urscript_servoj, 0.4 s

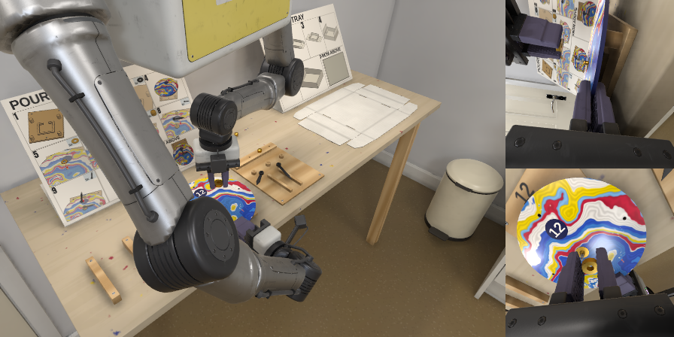R joints 0 22 -96 125 -3 -103 -40, 7 -25 91, 0 0 -100, -71 -70 0, 19. L joints -38 8 -68 55 -139 -90 46, -84 19 28, 97 -23 0, 0 0 -100, 4. Torso joints 542. Base. Camera -399 448 624, 43 -65 -63, -83 -56 1
servoj([-0.0065, 0.3905, -1.6698, 2.1849, -0.0474, -1.8007, -0.7005]) # right
rq_move(204) # right
servoj([-0.6604, 0.1383, -1.1783, 0.9670, -2.4255, -1.5756, 0.8054]) # left
rq_move(245) # left
set_torso([0.542])
set_base([0.000, 0.000, 0.0000])

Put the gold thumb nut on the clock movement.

servoj([0.0308, 0.3320, -1.6952, 2.0956, -0.0063, -1.7617, -0.7914]) # right
rq_move(255) # right
servoj([-0.6593, 0.1389, -1.1785, 0.9673, -2.4253, -1.5759, 0.8083]) # left
rq_move(255) # left
